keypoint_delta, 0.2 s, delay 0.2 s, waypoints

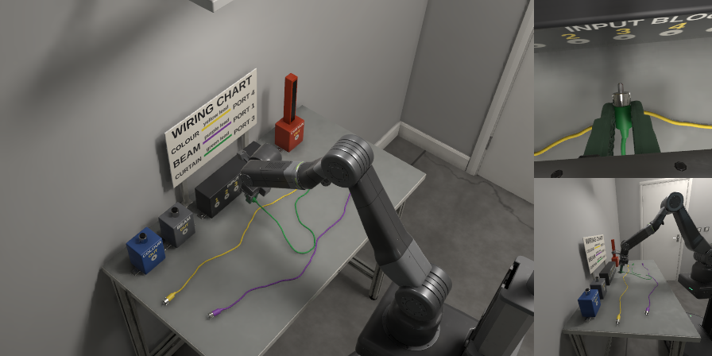R -34 1503 1264, -20 97 16, 65 1 76, 15. Camera 1571, 1 74 67, 100 -1 0

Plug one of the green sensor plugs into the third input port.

R488506515510500514490500490
